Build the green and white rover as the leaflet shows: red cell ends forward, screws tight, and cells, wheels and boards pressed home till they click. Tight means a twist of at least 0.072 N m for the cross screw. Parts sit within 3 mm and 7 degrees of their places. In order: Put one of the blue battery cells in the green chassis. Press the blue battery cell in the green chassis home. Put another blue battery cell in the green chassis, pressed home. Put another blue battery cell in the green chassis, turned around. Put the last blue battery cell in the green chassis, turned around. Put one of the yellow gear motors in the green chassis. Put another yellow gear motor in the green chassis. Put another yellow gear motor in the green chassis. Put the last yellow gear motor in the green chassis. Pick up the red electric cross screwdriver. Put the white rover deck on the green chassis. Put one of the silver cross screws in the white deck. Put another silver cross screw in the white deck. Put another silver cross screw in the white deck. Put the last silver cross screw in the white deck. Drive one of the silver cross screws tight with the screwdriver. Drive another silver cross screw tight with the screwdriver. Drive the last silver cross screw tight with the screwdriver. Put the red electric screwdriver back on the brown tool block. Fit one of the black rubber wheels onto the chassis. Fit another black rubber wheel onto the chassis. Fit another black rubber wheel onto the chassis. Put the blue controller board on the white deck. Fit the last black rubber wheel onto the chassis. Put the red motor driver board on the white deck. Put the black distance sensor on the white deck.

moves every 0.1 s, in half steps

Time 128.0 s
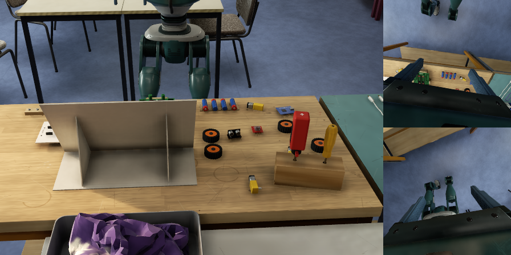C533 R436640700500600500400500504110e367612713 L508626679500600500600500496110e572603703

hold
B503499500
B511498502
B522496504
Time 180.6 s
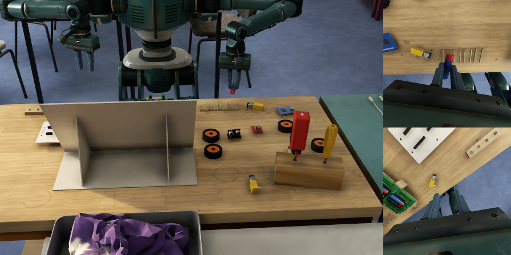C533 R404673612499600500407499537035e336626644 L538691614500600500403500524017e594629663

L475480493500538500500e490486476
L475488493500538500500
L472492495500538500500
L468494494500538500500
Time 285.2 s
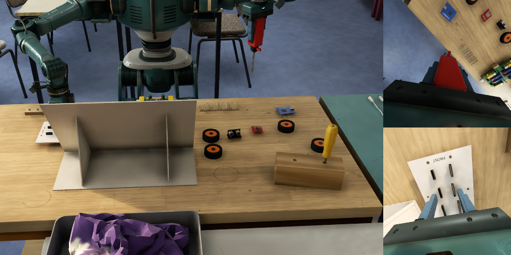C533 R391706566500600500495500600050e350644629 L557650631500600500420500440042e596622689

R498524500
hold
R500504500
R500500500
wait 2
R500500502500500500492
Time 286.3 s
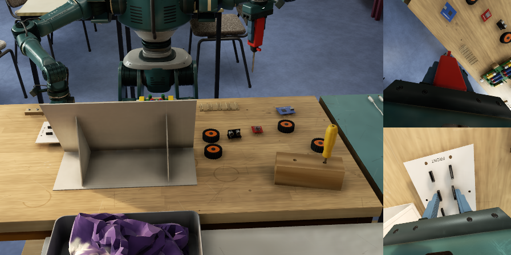C533 R390708566500600500495500600039e350645629 L557650631500600500420500440042e596622689

hold
hold
R500500500500500500492
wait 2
R500494500
R500486500
R500476500
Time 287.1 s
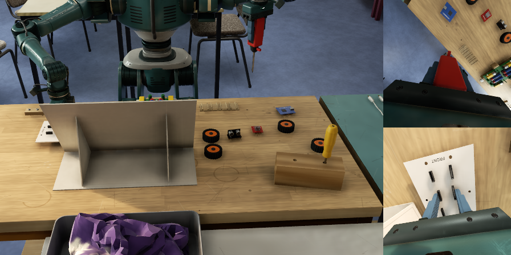C533 R390707566500600500494499600039e350645629 L557650631500600500420500440042e596622689

R502468502
R503458507500504500500
R505452515500508500500
R513446531500518500500
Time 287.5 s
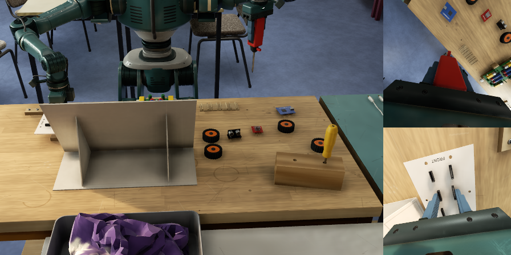C533 R391699567500600500497500600039e349642629 L557650631500600500420500440042e596622689

R521442544500528500500
R530444548500534500500
R541454546500536500500
R552468538502538498500
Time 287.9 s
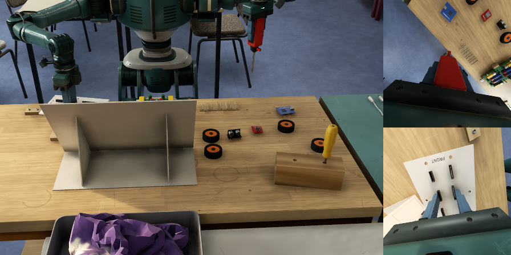C533 R397688577500600500520500598039e346639632 L557650631500600500420500440042e596622689

R556480528502538498500
R561490521500538500500
R566498518500538500500
R567500514500538500500
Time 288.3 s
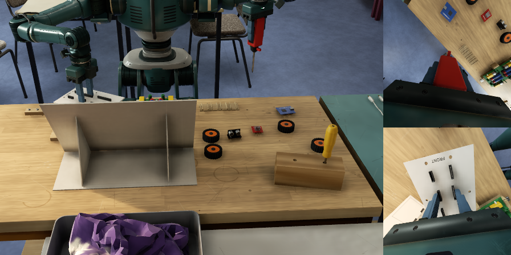C533 R410686582500600500546500589039e351639627 L557650631500600500420500440042e596622689

R569500514500536500500
R571498515500538498500e540498467
R570498516500538498500 Le500504498
R570498516500538500500
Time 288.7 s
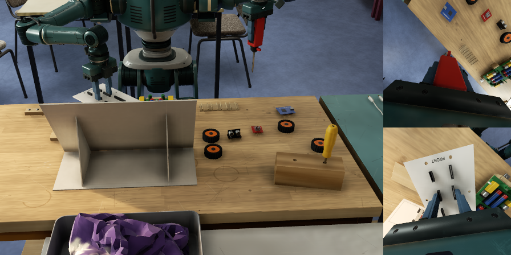C533 R424685585500600500569500573039e359640620 L557650631500600500420500440042e596622689

R568500518500538500500
R568498518500538500500
R566500518500538500500
R568498518500538500500
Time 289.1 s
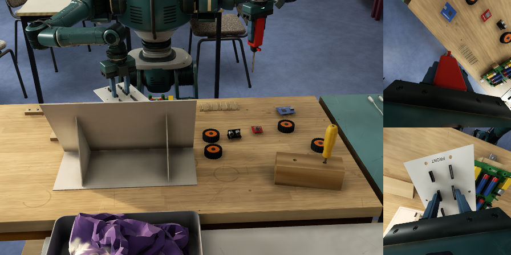C533 R439685589500600501586500551039e369641614 L557650631500600500420500440042e596622689

R568498520500538498500
R568498518498538498500
R569500514498538500500
R572506507500534500500
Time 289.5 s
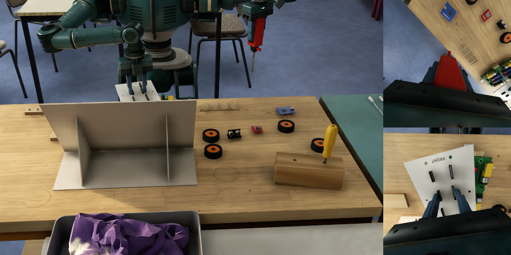C533 R453685592500600500597500526039e381642609 L557650631500600500420500440042e596622689

R573510501500532500500
R561516499500526500500
R543520499498518500500
R524526500
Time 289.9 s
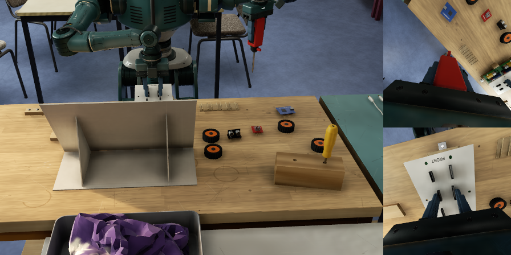C533 R466689592500600500600500507039e393644606 L558650631500600500420500440042e596622689

R508526501
R502522500500500498500
R500514500
R498508500
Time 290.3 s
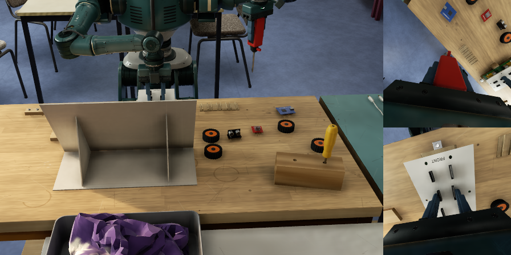C533 R467693592501600500600499506039e394646607 L557650631500600500420500440042e596622689

R498502500
hold
hold
hold
R500502498500502502500
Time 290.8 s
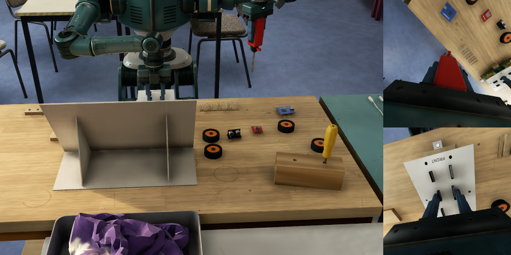C533 R467694592501600500600499506039e394646607 L557650631500600500420500440042e596622689

R500504498
R502504500
R502506500
R500508500
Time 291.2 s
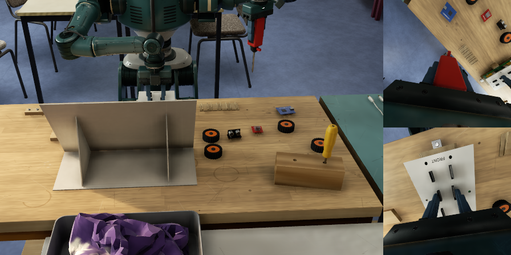C533 R467695592500600500600500505039e394646607 L557650631500600500420500440042e596622689

R500508502
R500508502
R500508500
R500506500
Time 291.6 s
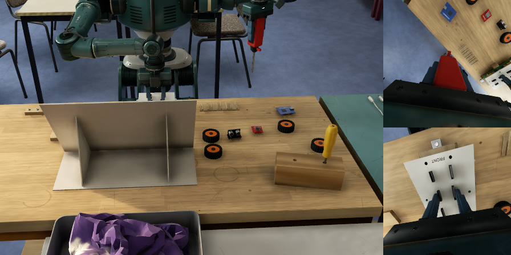C533 R467697592500600500600500505039e394647607 L557650631500600500420500440042e596622689

R500504500
hold
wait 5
R500504500500500500514
R500504500500500500509
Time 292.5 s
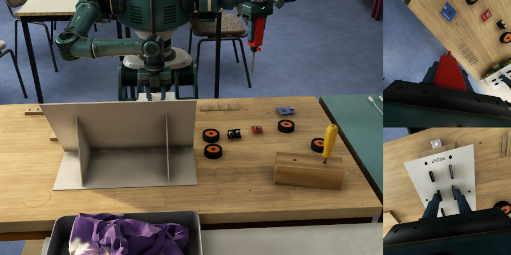C533 R467697592500600500600500505043e394648607 L557650631500600500420500440042e596622689

hold
hold
R498502500
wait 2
R498494500
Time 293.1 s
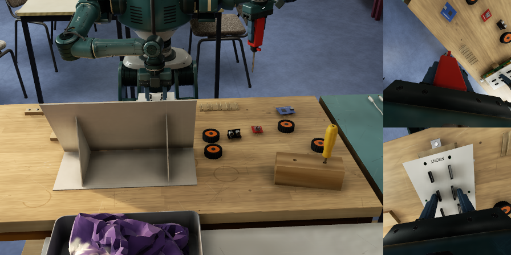C533 R467697592500600500600500505047e394648607 L558650631500600500420500440042e596622689

R498486500
R492472499
R484462499
R465458502
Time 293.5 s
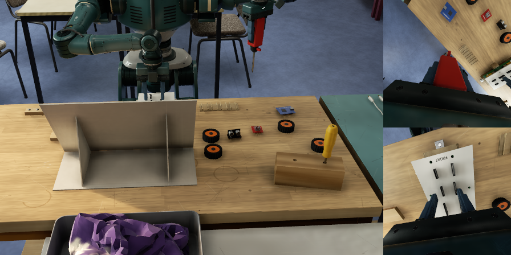C533 R465691592500600500600500505048e393645607 L558650631500600500420500440042e596622689

R444464504500500500496
R422478506
R406492512502500500496
R400502517
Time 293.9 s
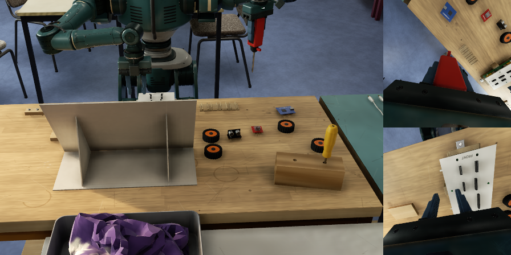C533 R448687594501600500600499505040e378643610 L557650631500600500420500440042e596622689

R399506519500500502496
R399508519500500502500
R397508518500500500497
R398508516502500500500
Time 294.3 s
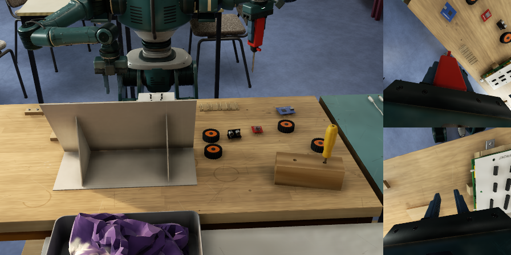C533 R427688598500600499600500505033e359643621 L558650631500600500420500440042e596622689

R398510514502500500496
R400510513
R400510515500500502496
R400508517
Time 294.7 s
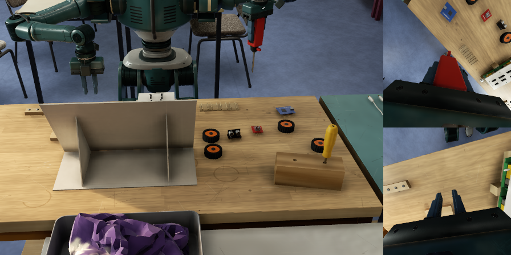C533 R406690601500600500600500505025e343642636 L557650631500600500420500440042e596622689

R398508516500500500496
R398508516
R398512516502500500497
R404520515
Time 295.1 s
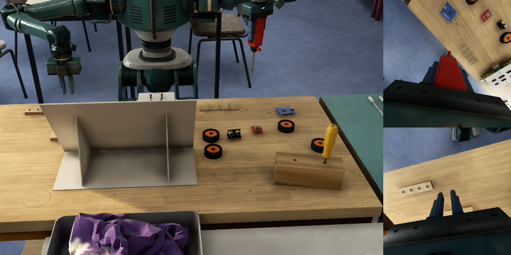C533 R384693604500600500600500505018e332638655 L557650631500600500420500440042e596622689

R416530514
R437542509
R459546505
R475544502
